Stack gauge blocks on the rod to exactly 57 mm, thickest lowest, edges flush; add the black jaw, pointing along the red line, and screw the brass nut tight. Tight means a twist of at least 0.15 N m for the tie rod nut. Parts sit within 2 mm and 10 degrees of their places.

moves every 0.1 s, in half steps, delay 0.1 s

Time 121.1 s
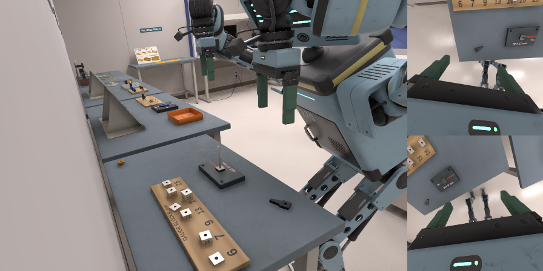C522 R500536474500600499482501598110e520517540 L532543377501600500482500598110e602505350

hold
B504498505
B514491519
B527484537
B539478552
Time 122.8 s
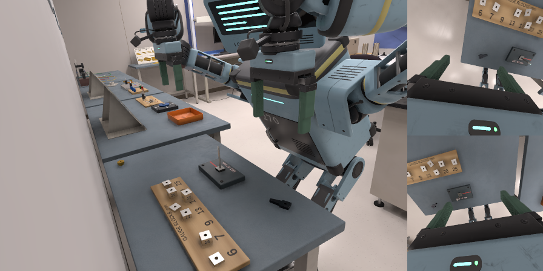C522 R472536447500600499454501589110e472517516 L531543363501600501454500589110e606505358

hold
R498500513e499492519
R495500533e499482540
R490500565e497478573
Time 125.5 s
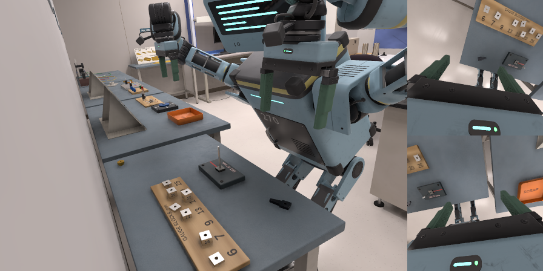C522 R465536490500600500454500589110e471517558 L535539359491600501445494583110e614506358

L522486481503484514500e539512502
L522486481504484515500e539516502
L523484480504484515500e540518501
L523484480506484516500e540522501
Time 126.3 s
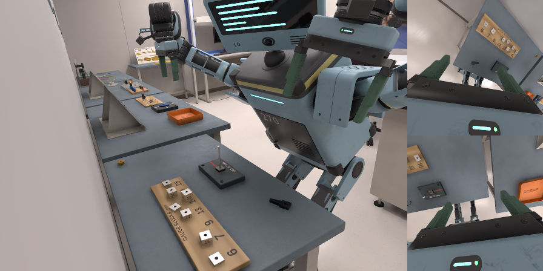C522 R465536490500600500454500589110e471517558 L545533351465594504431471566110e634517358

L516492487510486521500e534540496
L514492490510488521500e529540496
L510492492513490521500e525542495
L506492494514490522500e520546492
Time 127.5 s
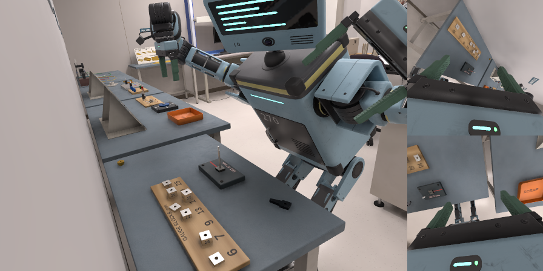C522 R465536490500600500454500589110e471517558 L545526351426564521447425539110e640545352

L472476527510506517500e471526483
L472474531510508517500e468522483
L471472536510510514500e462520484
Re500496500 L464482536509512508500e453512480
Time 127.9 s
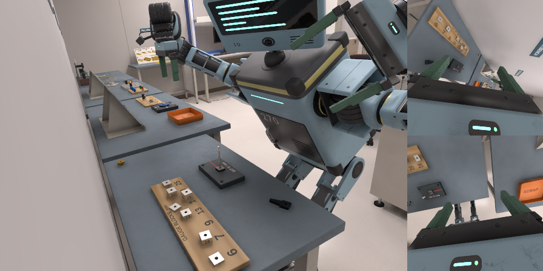C522 R465536490500600500454500589110e471517558 L540521356420553529457417535110e635549349

Re500502500 L449508536506514499500e441508480
L437538537500518486500e425508476
Re502496501 L430560540495520475500e414504478
R500500500e502500501 L431574538491522470500e415498483
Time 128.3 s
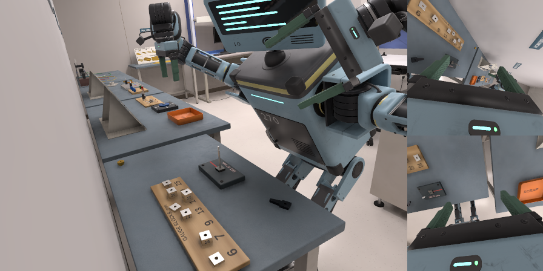C522 R465536490500600500454500589110e471517558 L530522364425553539460416536110e622552344

Re498506499 L437576540487522469500e416494489
L445570542484520470500e418490493
L451568544481518470500e419486498
L458564541479518471500e424484502
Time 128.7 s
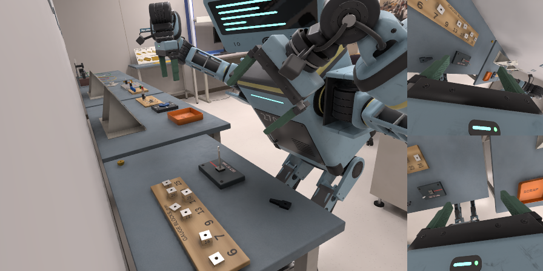C522 R465536490500600500454500589110e471517558 L516538373446572544449430551110e603550341

Re502498501 L464558539477516473500e428478507
L469552535476516474500e432476512
L474546531475514476500e441476513
L479540527476512479500e444476515
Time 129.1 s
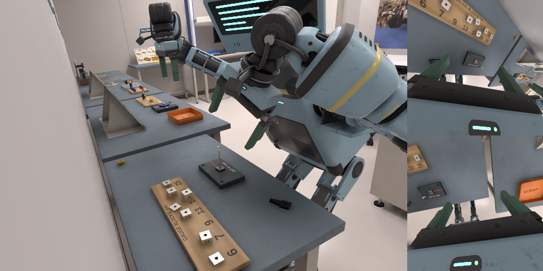C522 R465536490500600500454500589110e471517558 L507552382470589535444454569110e584544344

L484536523476512482500e450474517
L487532520476510482500e454476517
L490528515478508483500e459474518
L491522510480508487500e464478517
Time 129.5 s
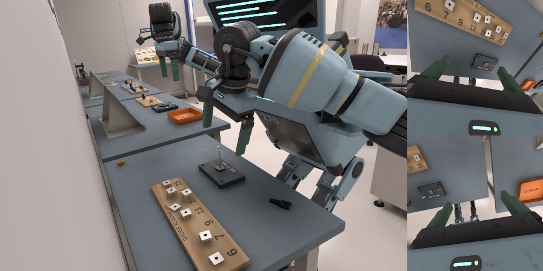C522 R465536490500600500454500589110e471517558 L504560387487597519445476580110e573539347

L494518508482506488500e470480516
L496516507483506489500e473482515
L497512505484504492500
L498510503487504494500
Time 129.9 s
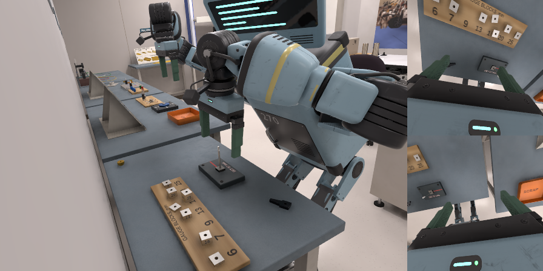C522 R465536490500600500454500589110e471517558 L502564389496600506448493585110e568535350

L498506503492502494500
L497504501495502497500
hold
L500500500498500499500
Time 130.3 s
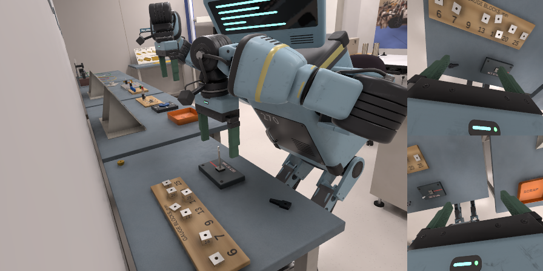C522 R465536490500600500454500589110e471517558 L502565389500600501449499586110e565535352

hold
hold
L499502502500500500460
L493508503500500500460e501490503
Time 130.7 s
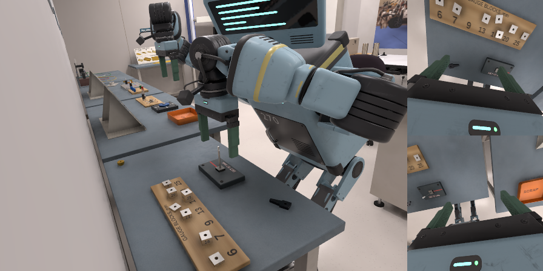C522 R465536490500600500454500589110e471517558 L502565389500600500449500586110e565535352

L482520505500500500460e496486507
L463536511500500500460e479494513
L447552517500500500465
L432568522
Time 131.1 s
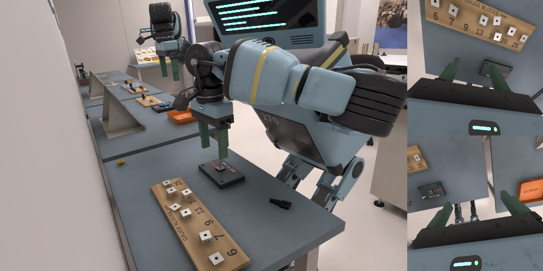C522 R465536490500600500454500589110e471517558 L496571391500600500449500586053e560534354

L427578523
L435576521
L448568516501500503500
L466550511e476520515
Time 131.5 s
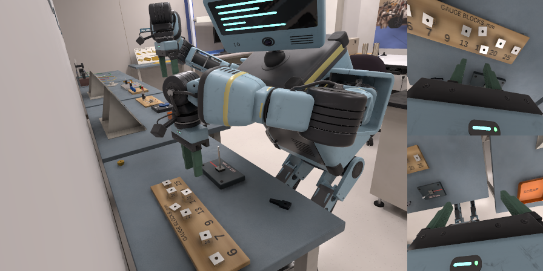C522 R465536490500600500454500589110e471517558 L482587396501600500449500586040e549542360

L481530507e487508508
L492514502
hold
hold
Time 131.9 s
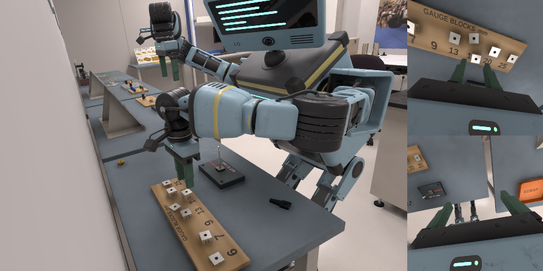C522 R465536490500600500454500589110e471517558 L478593397500600500449500586040e547543361

hold
hold
hold
L499510502500498500500
L499522502
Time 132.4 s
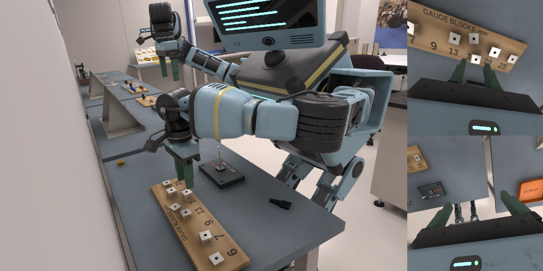C522 R465536490500600500454500589110e471517558 L478594397500600500449500586040e547543361

L499538502
L499548502
L499542502500498500500
L500524500
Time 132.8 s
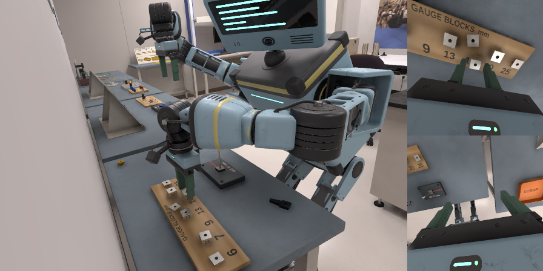C522 R465536490500600500454500589110e471517558 L478602397500600500448500586040e547548361

L500510500
hold
hold
L500500500500500500460
hold
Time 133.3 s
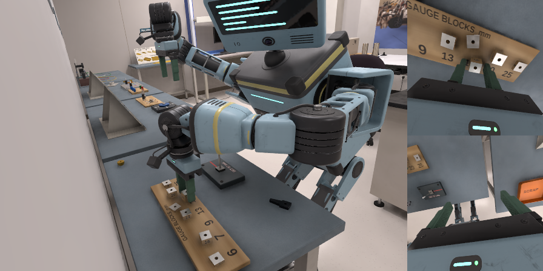C522 R465536490500600500454500589110e471517558 L478603397500600500448500585040e547548361

hold
hold
L500496500
L500484500
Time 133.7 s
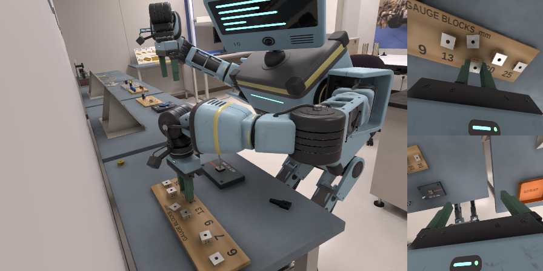C522 R465536490500600500454500589110e471517558 L478603397500600500448500585023e547548361

L501466503
L506436509e501462503
L514408519500502500500e503448507
L528394541500504500500e503444509
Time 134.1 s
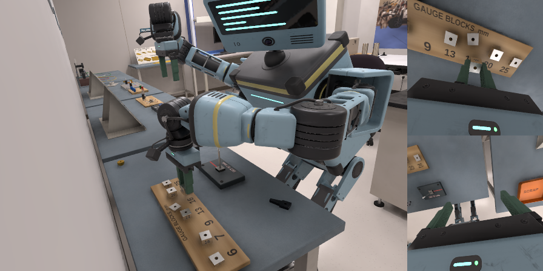C522 R465536490500600500454500589110e471517558 L479593398500600500448500585023e548541362

L543400561500506500500
L559424581498506499500
L568450592499506497500
L569474595501506498500e495474514
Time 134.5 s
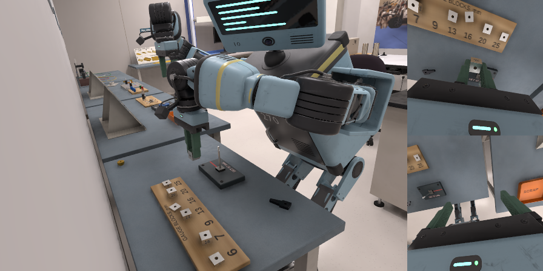C522 R465536490500600500454500589110e471517558 L489574413499600499451500587023e548532364

L563490586e492480516
L547500563501504498500e491488513
L529502539e493492510
L514502519
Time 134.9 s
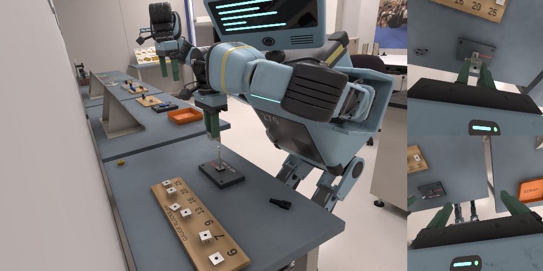C522 R465536490500600500454500589110e471517558 L501572428500600500455500589023e546529367

hold
hold
hold
hold
L503516502
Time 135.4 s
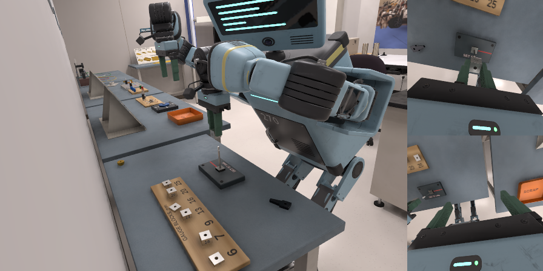C522 R465536490500600500454500589110e471517558 L502572430500600500454500589023e546529367

L508532503
L508534503500502500500
L503528502
L502520501
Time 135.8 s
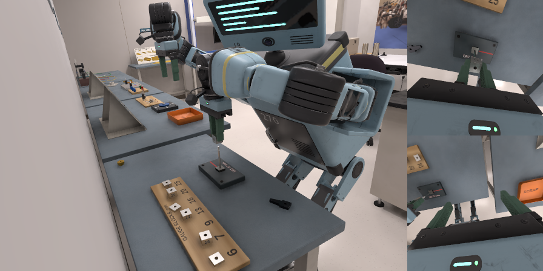C522 R465536490500600500454500589110e471517558 L503578431500600500455500589023e546532366

L501514498
L500510500
L500510500
hold
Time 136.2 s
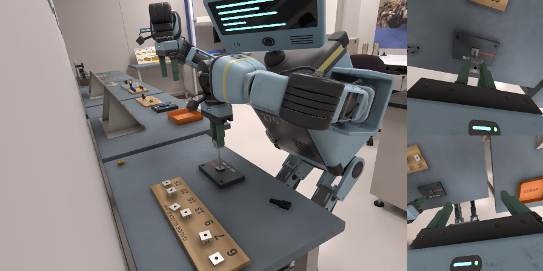C522 R465536490500600500454500589110e471517558 L503582431500600500455500589023e545534366

hold
hold
L499506502
L501514503
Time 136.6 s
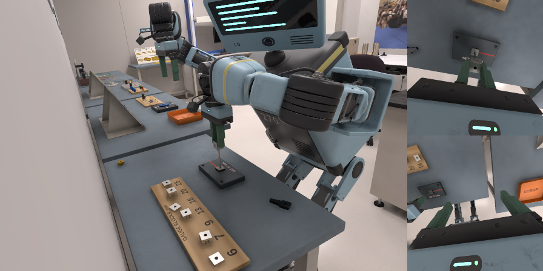C522 R465536490500600500454500589110e471517558 L503583431500600500455500589023e545534366

L501516503
L501512503
L499508497
L497508493
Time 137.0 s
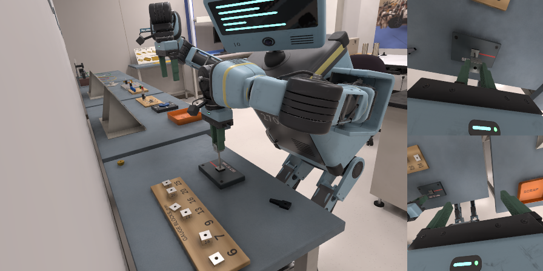C522 R465536490500600500454500589110e471517558 L503584431500600500455500589023e545535365

L498510496
hold
L500504500
hold
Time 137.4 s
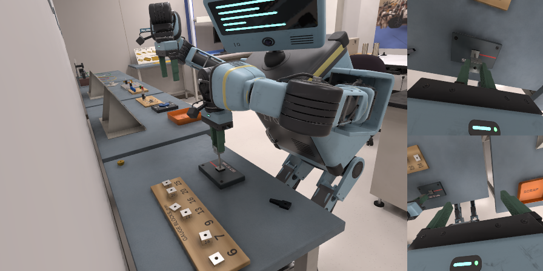C522 R465536490500600500454500589110e471517558 L503586430500600500455500589023e545536365

hold
L500498500
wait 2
L500508500
L500518500
L500534500
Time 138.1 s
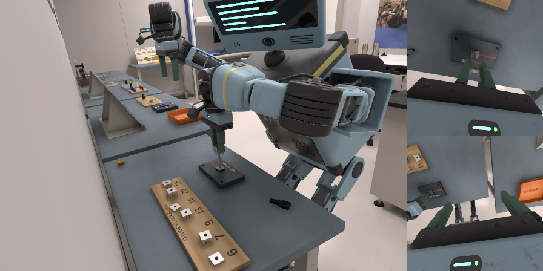C522 R465536490500600500454500589110e471517558 L503588430500600500455500589023e545537365

L499546502e497518498
L500550500
L500544500
L500530500
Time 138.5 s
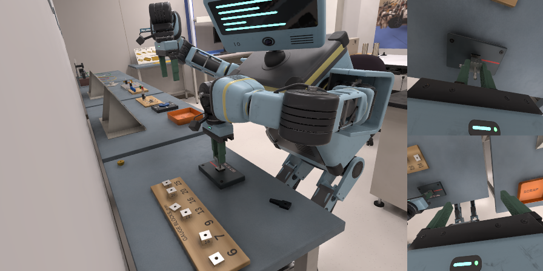C522 R465536490500600500454500589110e471517558 L503598430500600500455500589023e544542364

L500516500
hold
L500502500
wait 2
L500502500500500500517
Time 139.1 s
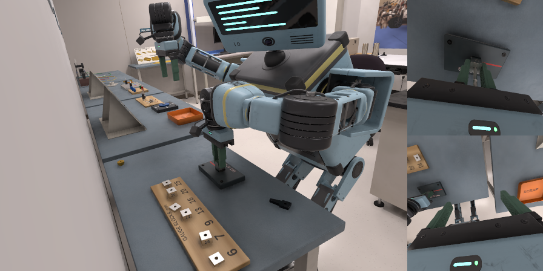C522 R465536490500600500454500589110e471517558 L503600430500600500455500589023e544543364

hold
hold
hold
L500500500
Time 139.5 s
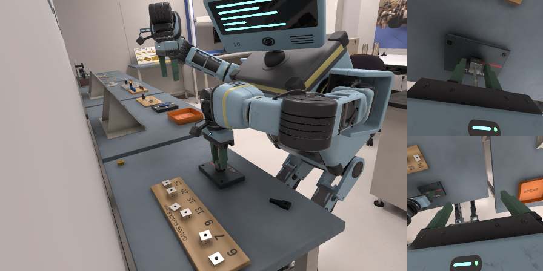C522 R465536490500600500454500589110e471517558 L503600430500600500455500589040e544543364

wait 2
L500486500
L500468500
L500442500
L500424500
